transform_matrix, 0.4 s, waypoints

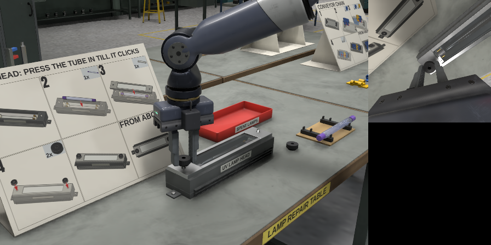R 604 -78 927, 0 0 -100, -89 -46 0, 28. Base. Camera 548 700 1316, 7 -93 -37, -100 -7 0
matrix: 0.463 -0.886 -0.004 0.604 -0.886 -0.463 0.001 -0.078 -0.003 0.003 -1.000 0.927; gripper: 0.028
base: 0.000 0.000 0.000

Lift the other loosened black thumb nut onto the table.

matrix: 0.913 -0.408 0.002 0.604 -0.408 -0.913 -0.001 -0.078 0.003 0.000 -1.000 0.927; gripper: 0.000
